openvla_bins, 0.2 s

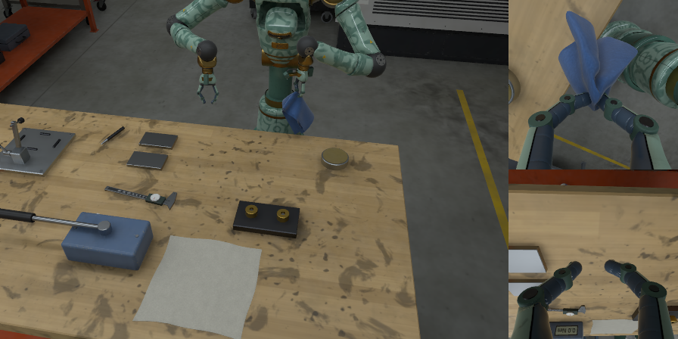R -160 -237 1512, -2 90 43, 100 5 -6, 17, tips 0 -14 97, 0 14 97. L 148 -254 1471, -10 75 66, -33 -65 69, 1, tips 0 6 95, 0 -6 94. Camera 1829, 0 -75 -67

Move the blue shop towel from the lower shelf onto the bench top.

128 128 128 128 128 128 54 128 128 128 128 128 128 112 131 126 129 95 93 0 128 128 128 128 128 128
